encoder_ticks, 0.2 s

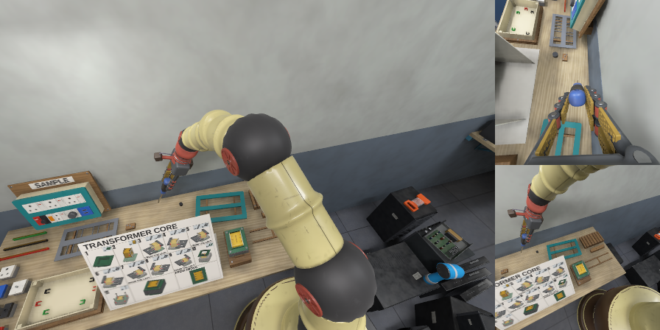R joints -23 19 30 81 42 40 76, 629 382 984, 10 50 -86, 98 7 16, 31. Torso joints 198. Base. Camera 55 177 1687, 64 -15 -75, -22 -97 0
1788,2261,2391,2965,2526,2498,2910,31,198,0,0,2048

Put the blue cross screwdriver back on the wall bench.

1779,2280,2430,2935,2660,2479,2802,25,198,0,0,2048
